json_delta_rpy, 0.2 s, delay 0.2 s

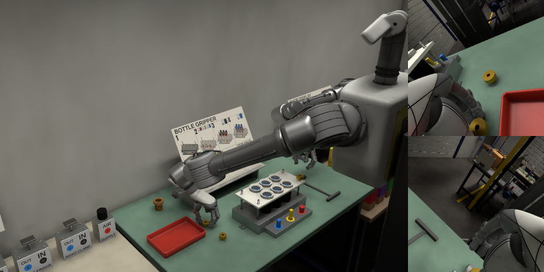R 410 -166 195, 0 0 -100, -98 -17 0, 40, tips 14 23 134, 26 79 135, 6 79 136, -11 43 71. L 551 265 20, 0 0 -100, 82 57 0, 25, tips 15 -28 134, 26 -68 136, 7 -69 136, -11 -44 71. Base. Camera -432 1122 1016, 69 -59 -42, -66 -75 -1

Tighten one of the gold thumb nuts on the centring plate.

{"right": {"position": {"x": -0.7, "y": 3.3, "z": -1.3}, "rotation": {"roll": 0.2, "pitch": 0.4, "yaw": 0.7}}, "left": {"position": {"x": -0.2, "y": -0.2, "z": 12.0}, "rotation": {"roll": -0.1, "pitch": 0.1, "yaw": 0.5}, "grip": 0.07, "thumb": {"thumb_x": 0.1, "thumb_y": -7.6, "thumb_z": -3.3}, "index": {"index_x": -0.5, "index_y": 3.9, "index_z": -1.6}, "middle": {"middle_x": 0.0, "middle_y": 3.3, "middle_z": -1.0}, "ring": {"ring_x": 0.0, "ring_y": 0.0, "ring_z": -1.0}}}
